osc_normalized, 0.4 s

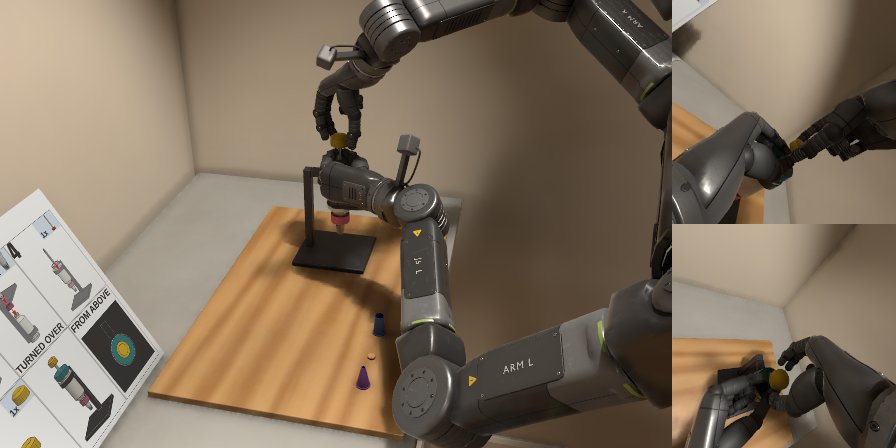R 587 -197 242, -2 -1 -100, 87 -49 -1, 43, tips 15 17 124, 24 76 125, 6 76 125, -10 40 66, -21 39 59. L 585 -190 212, 47 -89 0, -89 -47 0, 0, tips 15 -37 124, 16 -53 125, 6 -45 63, -10 -43 56, -22 -41 51. Base. Camera 154 815 700, 35 -80 -49, -92 -40 -1

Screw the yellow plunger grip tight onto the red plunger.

[0.000, 0.002, 0.001, -0.004, 0.005, 0.441, 0.09, 0.000, 0.000, 0.000, 0.000, 0.000, 0.000, 0.000, 0.000, 0.000, 0.000, 0.000, 0.000, 0.000, 0.000, 0.000, 0.000, 0.000, 0.000, 0.000, 0.000, 0.000, 0.99, 0.000, 0.000, 0.000, 0.000, 0.000, 0.000, 0.000, 0.000, 0.000, 0.000, 0.000, 0.000, 0.000, 0.000, 0.000, 0.000, 0.000, 0.000]
